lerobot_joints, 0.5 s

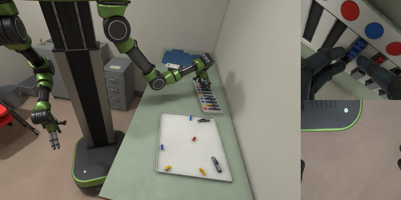R joints -4 -46 121 0 -105 -2, 116 -214 652, 15 3 -99, 98 9 15, 126, tips 0 -75 146, 12 74 147, -12 74 147. L joints 92 29 84 -27 -100 -79, 41 833 862, 20 37 -91, -94 -19 -28, 14, tips 0 16 146, 12 -16 147, -12 -14 147. Torso joints 557. Base. Camera 860 175 1476, -76 22 -62, 25 97 3
{"right_j1.pos": -3.6, "right_j2.pos": -46.5, "right_j3.pos": 120.6, "right_j4.pos": 0.1, "right_j5.pos": -105.5, "right_j6.pos": -2.0, "right_grip.pos": 100, "right_thumb_x.pos": 0.0, "right_thumb_y.pos": -75.0, "right_thumb_z.pos": 145.5, "right_index_x.pos": 11.5, "right_index_y.pos": 73.8, "right_index_z.pos": 146.7, "right_middle_x.pos": -11.5, "right_middle_y.pos": 73.8, "right_middle_z.pos": 146.7, "left_j1.pos": 91.7, "left_j2.pos": 28.6, "left_j3.pos": 84.3, "left_j4.pos": -27.2, "left_j5.pos": -100.4, "left_j6.pos": -79.4, "left_grip.pos": 11, "left_thumb_x.pos": 0.0, "left_thumb_y.pos": 16.4, "left_thumb_z.pos": 145.5, "left_index_x.pos": 11.5, "left_index_y.pos": -15.7, "left_index_z.pos": 146.6, "left_middle_x.pos": -11.5, "left_middle_y.pos": -14.2, "left_middle_z.pos": 146.5, "t1.pos": 557.1, "forward.pos": 0.0, "left.pos": 0.0, "turn_left.pos": 0.0}

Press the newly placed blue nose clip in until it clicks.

{"right_j1.pos": -3.6, "right_j2.pos": -46.5, "right_j3.pos": 120.6, "right_j4.pos": 0.1, "right_j5.pos": -105.5, "right_j6.pos": -2.0, "right_grip.pos": 100, "right_thumb_x.pos": 0.0, "right_thumb_y.pos": -74.8, "right_thumb_z.pos": 145.6, "right_index_x.pos": 11.5, "right_index_y.pos": 73.6, "right_index_z.pos": 146.8, "right_middle_x.pos": -11.5, "right_middle_y.pos": 73.6, "right_middle_z.pos": 146.8, "left_j1.pos": 89.9, "left_j2.pos": 26.9, "left_j3.pos": 88.1, "left_j4.pos": -32.5, "left_j5.pos": -92.7, "left_j6.pos": -100.1, "left_grip.pos": 12, "left_thumb_x.pos": 0.0, "left_thumb_y.pos": 16.2, "left_thumb_z.pos": 145.5, "left_index_x.pos": 11.5, "left_index_y.pos": -16.0, "left_index_z.pos": 147.0, "left_middle_x.pos": -11.5, "left_middle_y.pos": -15.3, "left_middle_z.pos": 146.6, "t1.pos": 557.1, "forward.pos": 0.1, "left.pos": -0.1, "turn_left.pos": 0.0}
